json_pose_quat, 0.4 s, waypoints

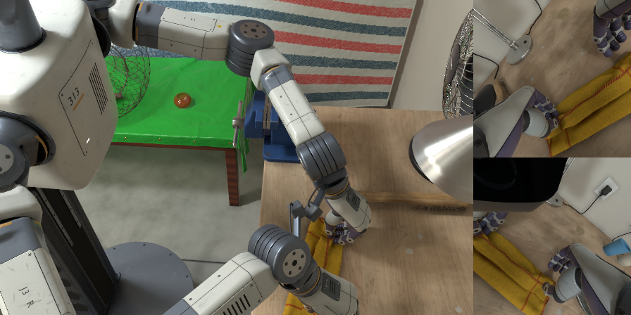R 591 -248 453, -8 1 -100, 99 -7 -8, 31, tips 15 24 124, 21 70 125, 4 70 125, -12 71 121, -28 72 109. L 614 -74 427, -23 5 -97, -95 22 23, 0, tips 15 -39 124, 21 -53 125, 4 -53 125, -12 -50 122, -27 -51 109. Base. Camera 508 -594 1252, -12 65 -75, 99 13 -4
{"right": {"position": [0.591, -0.248, 0.453], "rotation": [0.031, -0.731, -0.681, 0.028], "gripper": 0.031, "thumb": [0.015, 0.024, 0.124], "index": [0.021, 0.070, 0.125], "middle": [0.004, 0.070, 0.125], "ring": [-0.012, 0.071, 0.121], "little": [-0.028, 0.072, 0.109]}, "left": {"position": [0.614, -0.074, 0.427], "rotation": [0.072, 0.620, -0.776, -0.091], "gripper": 0.000, "thumb": [0.015, -0.039, 0.124], "index": [0.021, -0.053, 0.125], "middle": [0.004, -0.053, 0.125], "ring": [-0.012, -0.050, 0.122], "little": [-0.027, -0.051, 0.109]}, "base": [0.000, 0.000, 0.000]}

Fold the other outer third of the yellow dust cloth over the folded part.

{"right": {"position": [0.590, -0.248, 0.453], "rotation": [0.029, -0.728, -0.684, 0.029], "thumb": [0.015, 0.024, 0.125], "middle": [0.004, 0.069, 0.126]}, "left": {"position": [0.614, -0.074, 0.431], "rotation": [0.061, 0.621, -0.778, -0.074], "gripper": 0.017, "thumb": [0.015, -0.031, 0.124], "index": [0.021, -0.063, 0.125], "middle": [0.004, -0.063, 0.125], "ring": [-0.012, -0.063, 0.122], "little": [-0.027, -0.064, 0.109]}, "base": [-0.001, 0.000, 0.000]}
